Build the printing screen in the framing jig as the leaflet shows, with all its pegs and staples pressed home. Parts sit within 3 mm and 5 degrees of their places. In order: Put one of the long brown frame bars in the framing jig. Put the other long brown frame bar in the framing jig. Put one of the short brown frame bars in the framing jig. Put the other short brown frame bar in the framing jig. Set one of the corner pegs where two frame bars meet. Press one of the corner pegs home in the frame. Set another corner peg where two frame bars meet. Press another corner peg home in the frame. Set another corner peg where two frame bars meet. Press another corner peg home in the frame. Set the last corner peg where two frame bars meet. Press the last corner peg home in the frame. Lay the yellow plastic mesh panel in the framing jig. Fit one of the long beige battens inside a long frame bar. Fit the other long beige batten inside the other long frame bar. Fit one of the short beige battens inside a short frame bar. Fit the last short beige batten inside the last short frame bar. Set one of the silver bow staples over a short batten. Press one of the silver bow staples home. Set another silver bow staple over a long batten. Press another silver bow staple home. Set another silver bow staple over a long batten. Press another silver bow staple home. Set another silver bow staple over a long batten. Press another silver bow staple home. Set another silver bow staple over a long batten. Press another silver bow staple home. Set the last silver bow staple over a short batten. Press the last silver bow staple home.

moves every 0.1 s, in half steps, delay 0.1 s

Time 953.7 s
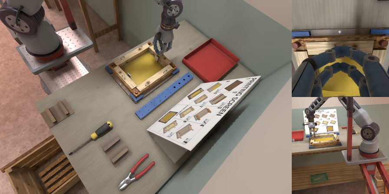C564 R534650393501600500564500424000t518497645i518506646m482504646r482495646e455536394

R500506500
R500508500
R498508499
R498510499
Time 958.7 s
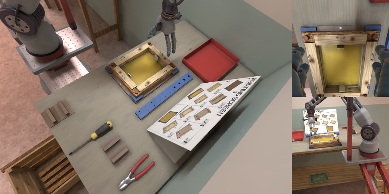C564 R533636392501600500564500424126t518425646i518574647m482573647r482426647e448530394

R498472499
R496470498
R496472498
R496474498
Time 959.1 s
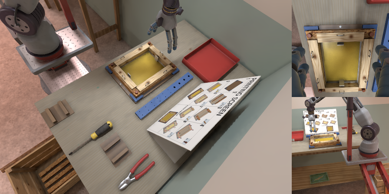C564 R532629392501600500564500424126t518426646i518574647m482573647r482426647e445528394

R499480497
R499488497
hold
hold
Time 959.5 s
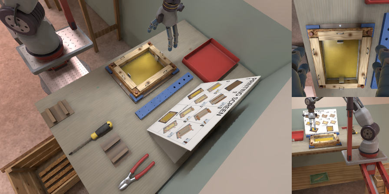C564 R532627392500600500564500424126t518426646i518574647m482573647r482426647e444527394

hold
hold
hold
hold
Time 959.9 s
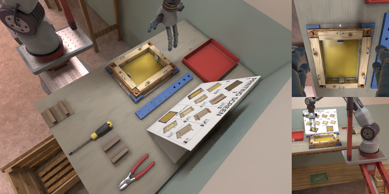C564 R532627392500600500564500424126t518426646i518574647m482573647r482426647e444527394

hold
hold
hold
hold
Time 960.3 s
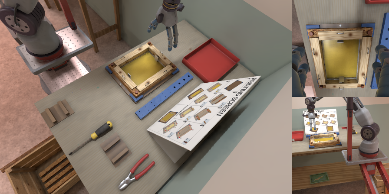C564 R532627392500600500564500424126t518426646i518574647m482573647r482426647e444527394

done
